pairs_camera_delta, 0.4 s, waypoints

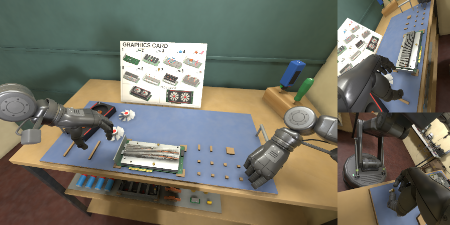R 280 218 490, -5 77 63, -80 35 -49, 7, tips 18 31 106, 18 63 108, 6 43 74, -9 40 66, -22 39 59. L -229 90 494, 2 73 68, -85 37 -38, 58, tips 15 -10 124, 21 -83 126, 4 -83 125, -12 -84 122, -27 -85 109. Base. Camera 516, -2 -74 -68

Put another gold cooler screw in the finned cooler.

R: position x=+0 y=+3 z=+3 rotation rx=+0.1 ry=+0.0 rz=+0.0 grip=-3 thumb thumb_x=-1 thumb_y=+3 thumb_z=+0 index index_x=+0 index_y=-3 index_z=+0 middle middle_x=+0 middle_y=+0 middle_z=+0 ring ring_x=+0 ring_y=+0 ring_z=+0 little little_x=+0 little_y=+0 little_z=-1 | L: position x=+0 y=+0 z=+0 grip=+1 thumb thumb_x=+0 thumb_y=+0 thumb_z=+0 index index_x=+0 index_y=-1 index_z=+0 middle middle_x=+0 middle_y=+0 middle_z=+0 ring ring_x=+0 ring_y=+0 ring_z=+0 little little_x=+0 little_y=+0 little_z=+0 | base forward=+0 left=+0 turn_left=+0.0
